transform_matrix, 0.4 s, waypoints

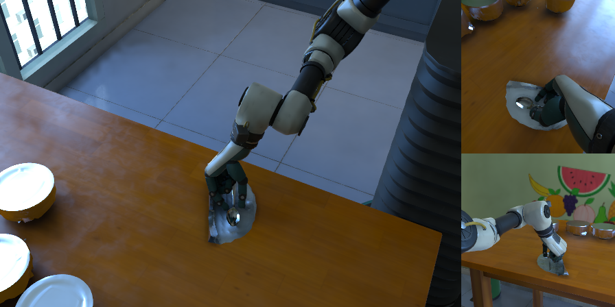R 442 -417 19, 31 44 -84, 30 -89 -35, 11, tips 15 27 125, 16 62 125, 6 44 74, -10 40 65, -21 38 58. Camera 1053 -134 858, -63 -30 -71, -44 90 2
matrix: 0.902 0.297 0.314 0.442 0.139 -0.887 0.439 -0.417 0.409 -0.353 -0.841 0.019; gripper: 0.011; thumb: 0.015 0.027 0.125; index: 0.016 0.062 0.125; middle: 0.006 0.044 0.074; ring: -0.010 0.040 0.065; little: -0.021 0.038 0.058

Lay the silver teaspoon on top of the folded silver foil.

matrix: 0.903 0.295 0.312 0.441 0.138 -0.887 0.440 -0.417 0.407 -0.354 -0.842 0.017; gripper: 0.017; thumb: 0.015 0.027 0.124; index: 0.015 0.074 0.125; ring: -0.010 0.040 0.066; little: -0.021 0.039 0.059
